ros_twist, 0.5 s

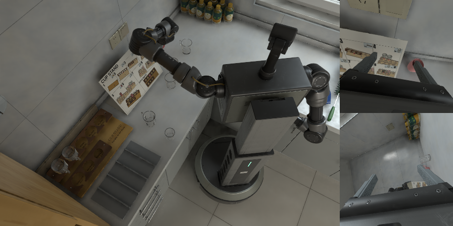R 342 -83 196, 90 39 20, 12 21 -97, 110. L 567 537 269, 49 57 -66, 75 -66 0, 101. Base. Camera -624 438 1468, 49 0 -87, -9 -100 -5

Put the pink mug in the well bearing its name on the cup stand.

right_twist: {linear: {x: 0.000, y: 0.000, z: 0.000}, angular: {x: 0.00, y: 0.00, z: 0.00}}
right_gripper: {position: 0.110}
left_twist: {linear: {x: 0.086, y: -0.076, z: -0.001}, angular: {x: 0.00, y: 0.00, z: 0.27}}
left_gripper: {position: 0.101}
cmd_vel: {linear: {x: 0.000, y: 0.000}, angular: {z: 0.000}}
